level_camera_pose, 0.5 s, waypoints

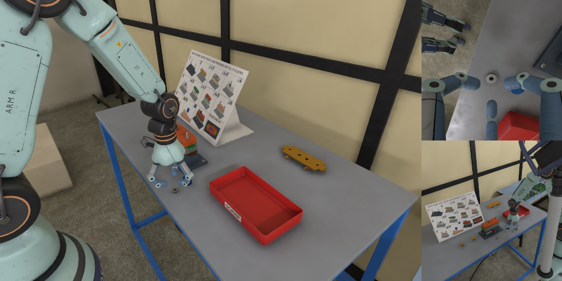R -133 532 616, 3 100 -1, 88 -2 48, 41, tips 0 -28 132, 25 14 133, -24 14 132. Base. Camera 568, -2 53 85, 100 4 0
R467633404503600499588498548041t500500500i500500500m500500500 B500500500

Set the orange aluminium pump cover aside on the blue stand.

R467633404503600498588498548138t500449515i544526514m455526515
